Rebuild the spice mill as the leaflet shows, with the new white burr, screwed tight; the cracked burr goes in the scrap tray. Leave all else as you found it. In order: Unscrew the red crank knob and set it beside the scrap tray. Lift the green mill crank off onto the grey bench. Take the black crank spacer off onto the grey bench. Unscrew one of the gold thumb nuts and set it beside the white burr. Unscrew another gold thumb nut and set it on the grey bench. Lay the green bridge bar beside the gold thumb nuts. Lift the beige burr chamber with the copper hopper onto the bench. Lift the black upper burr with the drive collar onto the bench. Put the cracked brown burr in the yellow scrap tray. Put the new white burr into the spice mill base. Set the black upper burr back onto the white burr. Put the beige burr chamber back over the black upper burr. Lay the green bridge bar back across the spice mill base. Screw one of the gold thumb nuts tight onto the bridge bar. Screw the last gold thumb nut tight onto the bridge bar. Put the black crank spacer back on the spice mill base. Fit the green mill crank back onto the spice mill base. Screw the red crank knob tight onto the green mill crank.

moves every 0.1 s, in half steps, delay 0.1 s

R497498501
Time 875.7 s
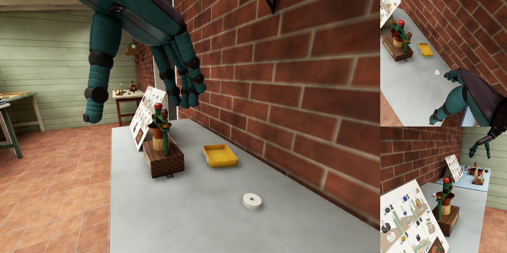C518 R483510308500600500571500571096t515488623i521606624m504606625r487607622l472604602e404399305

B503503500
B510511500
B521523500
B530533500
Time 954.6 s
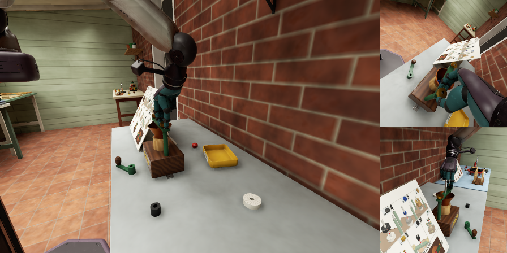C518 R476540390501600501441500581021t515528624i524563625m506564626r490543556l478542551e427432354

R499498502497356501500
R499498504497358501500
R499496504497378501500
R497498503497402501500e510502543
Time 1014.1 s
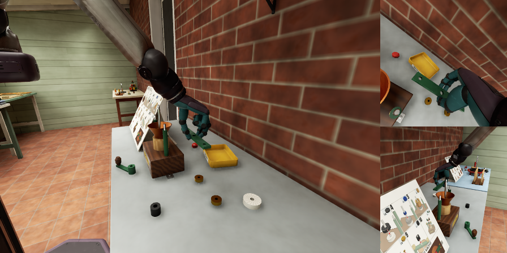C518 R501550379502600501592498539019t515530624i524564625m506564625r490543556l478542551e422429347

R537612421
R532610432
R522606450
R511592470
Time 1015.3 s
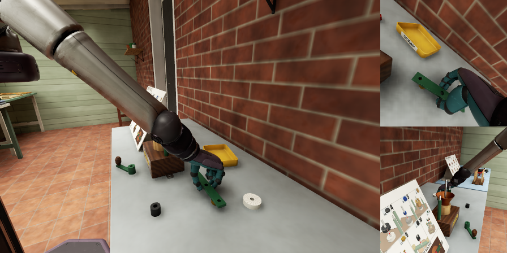C518 R509582364503600501592497539035t515522624i524572626m506572626r490543556l478541551e422468338

Rr500499503
R498494499r500500506
R498470499l500501503
R496444501500504500500t500499500i500501500m500501500r500499505
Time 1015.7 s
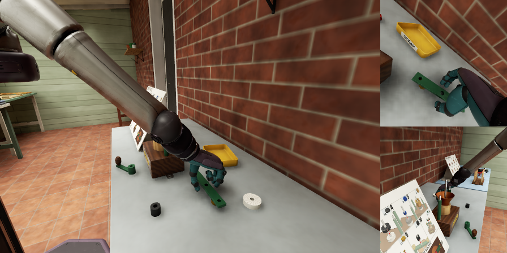C518 R509582364503600501592497539045t515517624i524576625m506577625r490541563l479539556e422468338

R477422507506524502500l500500503
R453418515513550504500t500497500i500503500m500503500
R426434521524578503500e491384503
R409452522529596503500t500495500i500504500m500504500e484410497
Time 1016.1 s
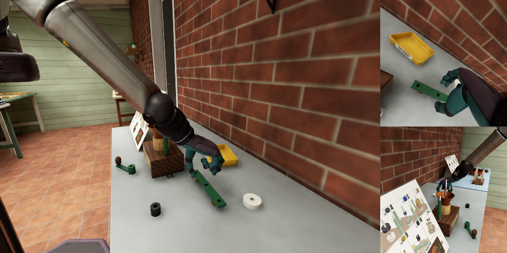C518 R505570366503600505597496523048t515516624i524578625m506579626r490540566l478539559e423455338

R397468522532608499500
R390474524532612497500t500495500i500504500m500504500
R389476528532614491500i500503500
R390476531529614486500t500496500i500504500m500504500
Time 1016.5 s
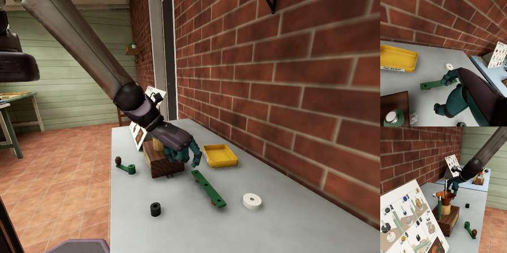C518 R489564371512597520593497462057t515511624i524582625m507583626r490540566l478539559e419443335

R391474535525614481500i500503500e487562473
R389474539522614476500t500496500i500504500m500504500e502584488
R389474539517614472500i500503500e515602505
R389474539514614469500t500496500i500504500m500504500e524620524
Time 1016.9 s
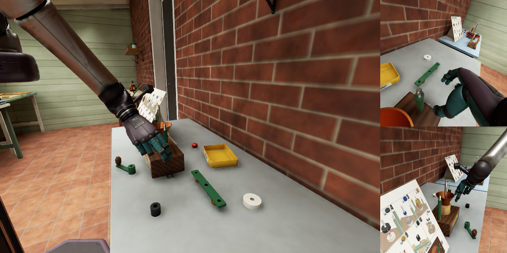C518 R472559376536591518550498413065t515507624i524587626m507587625r490540566l478539559e416451330

R391476541508612467500i500503500e536624551
R395474547503606463500t500496500i500504500m500504500e556596582
R411470562499574458500e575548616
R432464577496532453500e586496642
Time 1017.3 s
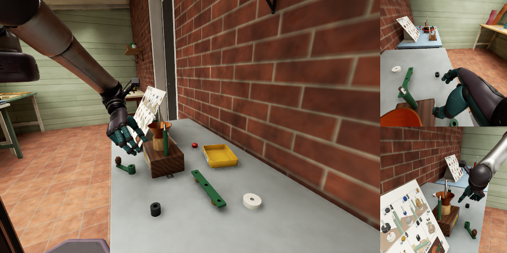C518 R455555382557582493489499401073t515503624i524591626m507591626r490540566l478539559e421469336

R467466578497472455500e583426656
R503470570499428462500e564390637
R530490560503406470500e539402604
R538512552505408478500e518444562
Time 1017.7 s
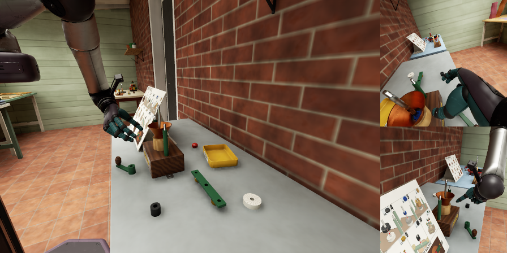C518 R451549394576565503504500400076t515502624i524592626m507592625r490540566l478539559e435461360

R534538538504434487500
R526554525
R515546513501486498500
hold
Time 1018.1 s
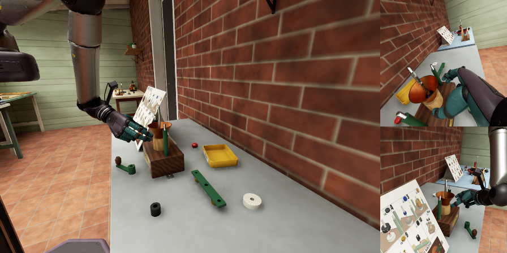C518 R457554402575559531539500408076t515502624i524592626m507592625r490540566l478539559e437456369

hold
hold
hold
R513508504
R526518510
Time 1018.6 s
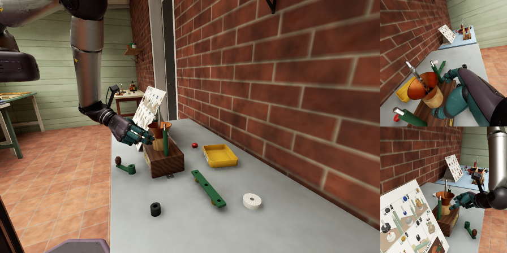C518 R457556402575559532540500408076t515502624i524592626m507592625r490540566l478539559e437459370

R537524516
R538522518
R538516518
R533512515t500507500i500495500m500494500
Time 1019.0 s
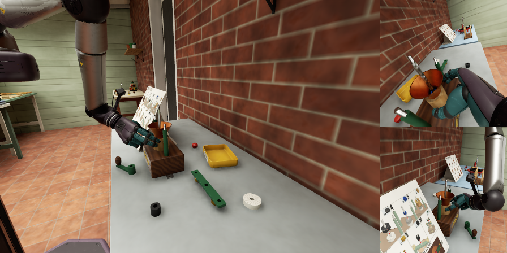C518 R463560404575558532540500408076t515502624i524592626m507592625r490540566l478539559e438461371

R522508511t500513500i500489500m500488500
Rt500513500i500489500m500488500
R501502503t500512500i500489500m500488500
Rt500499500i500496500m500499500
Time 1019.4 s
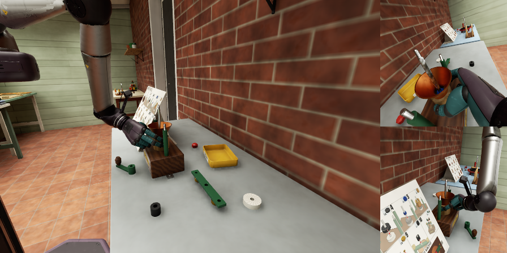C518 R467562406575559532540500408057t515511624i524583626m507583626r490540566l478539559e438461373

Rt501507500m500496499r500501499
Rt501517498i499495499m499493498r500500497l500500497
Rt501524497i499492499m499490498l501500497
Ri499491499r500500497
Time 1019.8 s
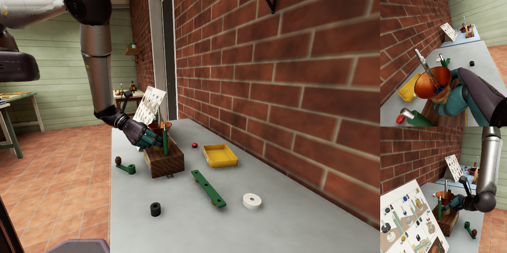C518 R468562406574559532540500408054t515512624i524581625m506581625r490540564l478539558e438461373

R499498497t501523496i499489499m500488497r500500497l501501498
R499484497l501501498
R499468497r500500497l500500498
R498440499i499489499r500500497l500500498
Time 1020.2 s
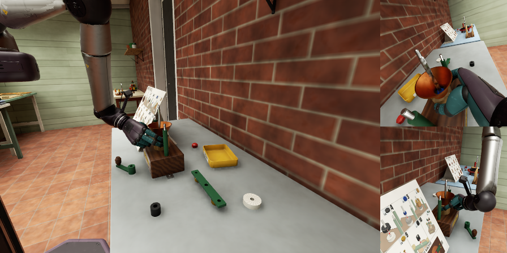C518 R468561406574559532540500408053t515513624i524581625m506581625r491540561l479540555e438461373

R496418501
R498402499r499501497l500501498e487414475
R498394499
R498392499
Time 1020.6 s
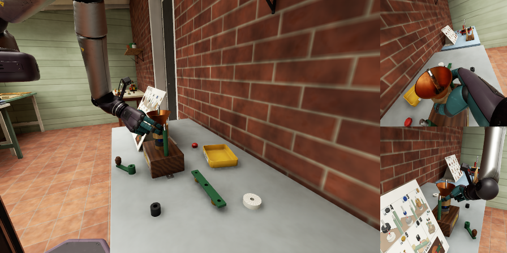C518 R468548406574559532540500408053t515513624i524581625m506581625r490540558l479541553e437450371

R497390501r500501499l500501499
R497390501500500500500
R497392501
R496402501r500501499
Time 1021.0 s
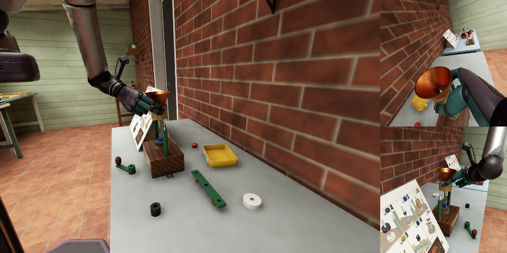C518 R468530407574559532539500408053t515513624i524581625m506581625r490541557l478542551e433433367

R496418499e459424485
R496446499
hold
hold
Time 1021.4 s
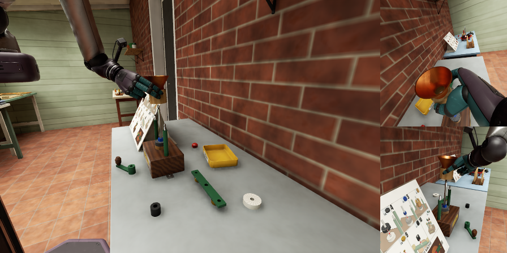C518 R467517407574559532539500408053t515513624i524581625m506581625r490542556l478542551e426420365

hold
hold
Re500490515
Re497470543
Re492454573
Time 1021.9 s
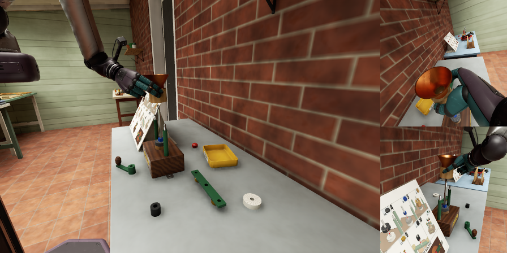C518 R467517407574559532539500408053t515513624i524581625m506581625r490542556l478542551e425418365

Re488446591
Re484448598
Re480454598
Re478460598
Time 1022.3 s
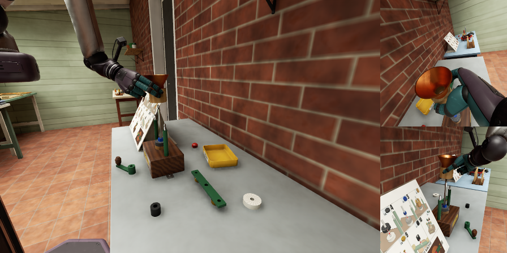C518 R467517407574559532540500408053t515513624i524581625m506581625r490542556l478542551e424411378

Re474466597
Re472470596
Re474478582
hold
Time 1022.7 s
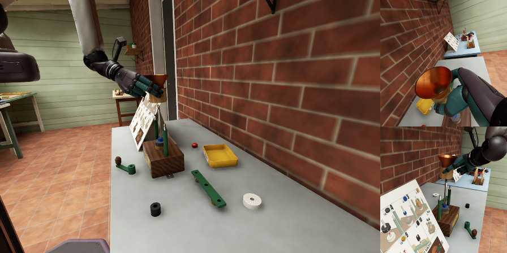C518 R467517407574559532540500408053t515513624i524581625m506581625r490542556l478542551e420405394

hold
hold
R499498497
hold
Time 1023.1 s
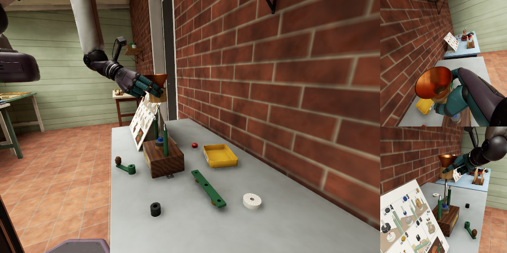C518 R467517407574559532540500408053t515513624i524581625m506581625r490542556l478542551e418403401

hold
R512492468500488500500
R527488433500476500500
R543492396500462500500
